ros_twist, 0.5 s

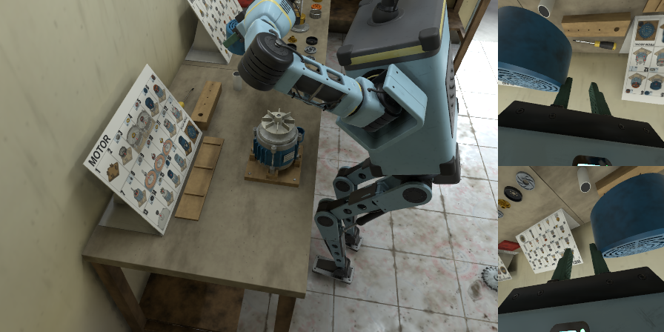R 516 -83 292, 70 -11 -71, 14 99 -2, 33. L 537 89 292, 70 -6 -71, 10 99 1, 33. Base. Camera 74 1097 927, 25 -63 -74, -93 -37 1

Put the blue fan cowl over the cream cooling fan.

right_twist: {linear: {x: 0.000, y: 0.000, z: 0.000}, angular: {x: 0.00, y: 0.00, z: 0.00}}
right_gripper: {position: 0.037}
left_twist: {linear: {x: 0.000, y: 0.000, z: 0.000}, angular: {x: 0.00, y: 0.00, z: 0.00}}
left_gripper: {position: 0.037}
cmd_vel: {linear: {x: -0.034, y: 0.016}, angular: {z: 0.116}}
